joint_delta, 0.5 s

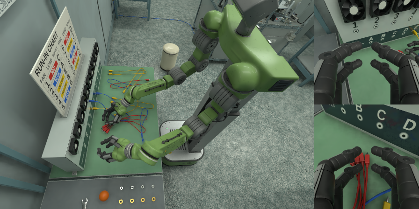R joints -27 -7 63 39 23 -44 88, 653 123 54, 69 48 -54, 58 -82 1, 15, tips 18 -16 146, 18 16 146, -18 16 146, -18 -16 146. L joints 33 -17 86 49 71 -95 74, 618 348 218, 78 -28 -56, -34 -94 0, 15, tips 18 16 146, 18 -16 147, -18 -16 147, -18 16 146. Torso joints 698. Base. Camera 473 593 941, -13 -55 -82, -99 7 11

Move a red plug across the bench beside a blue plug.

R502501498499502501497501t500499500i500500500m500500500r500500500 L500501500499500500500501t500500501i500500500m500500500r500500500 B500500500
